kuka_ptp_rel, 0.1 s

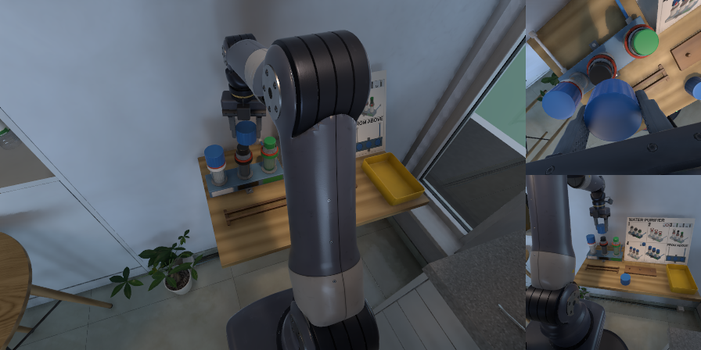R joints -1 34 68 0 78 -161, 561 9 244, -1 0 -100, -31 -95 0, 57. Torso joints 547. Base. Head -17 50. Camera 15 131 719, 62 -19 -76, -30 -95 0

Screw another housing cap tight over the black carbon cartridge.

PTP_REL {A1 -0.12, A2 2.07, A3 -0.96, A4 0.40, A5 -1.40, A6 -2.10}
GRIP(53.6)
